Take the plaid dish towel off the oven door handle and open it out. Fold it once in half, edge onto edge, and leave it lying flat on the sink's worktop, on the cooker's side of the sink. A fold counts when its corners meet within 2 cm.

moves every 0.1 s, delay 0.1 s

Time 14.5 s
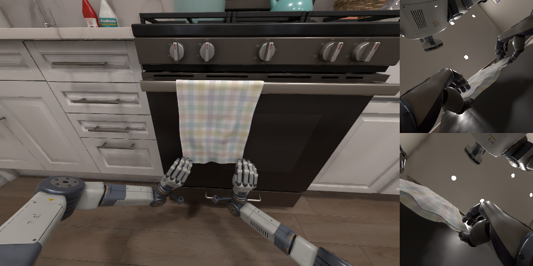C533 R539594345503426567496433426017t515531625i521562626m504563625r488564622l473566609e589623271 L487596347546439565465555576018t515470624i521437626m504437625r488437622l472434609e402586302 E503533

Rt500505500i500494500m500495500r500494500l500495500 Lt500496500i500506500m500505500r500505500l500505500
Rt500505500i500494500m500495500r500494500l500495500 Li500506500m500505500r500505500l500505500
Rt500505500i500493500m500495500r500494500l500495500 Lt500496500i500506500m500505500r500506500l500505500
Rt500505500i500493499m500495500r500494500l500495500 Lt500496500i500506500m500505500r500506500l500505500
Rt500505500i500492498m500495500r500494500l500495500 Lt500496500i500506499m500505500r500506500l500506500
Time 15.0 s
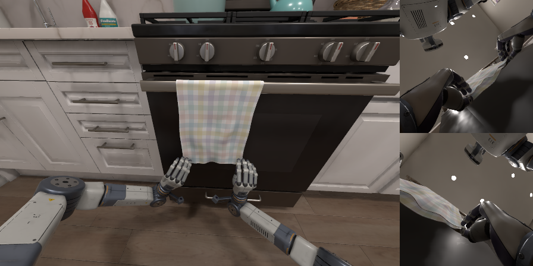C533 R539594345503426567496433426003t515538625i521554626m504556625r487556622l473559609e589623271 L487596347546439565465555576005t515465624i521445626m504444625r488444622l472441609e402586302 E503533

Rt500506500m500495500r500494500l500495500 Lt500496500i500507498m500505500r500506500l500506500
Rt501508499m500495500r500495499l500494500 Lt500495500m500505500r500505500l501506500
Rt501504499i499497499l500495500 Lt500494500m500505500
Rt501509497i499494498m500498499 Lt500492500
Rt502514496i499491497m500497498 Lt501493498i499504499m500502499
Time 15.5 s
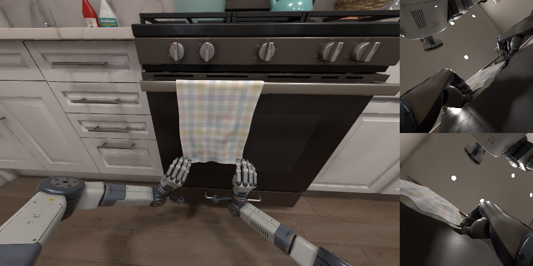C533 R539594345503426567496433426000t514538626i521551626m504551626r487547621l472550610e589623271 L487596347546439565465555576000t514462626i522449626m504451626r487452622l473450609e402586302 E503533

Rt502517494i499490496m500496497 Lt501488496i499507498m500504498
Lt502482494i499511496m501507497
hold
hold
hold
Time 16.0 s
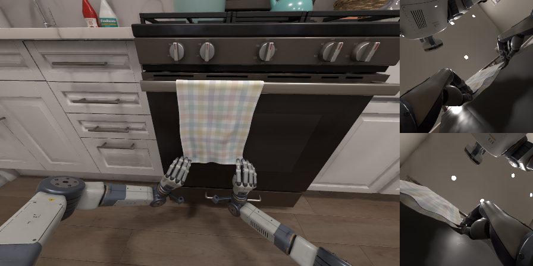C533 R539594345503426567496433426000t514540625i522551626m503550625r487547621l472549609e589623271 L487596347546439565465555576000t515461626i522451625m504451627r487453622l473451609e402586302 E503533

hold
R499494494 L499493493
R499486486 L499484485
R499476476 L498473476
R499470471 L497465472500500499500
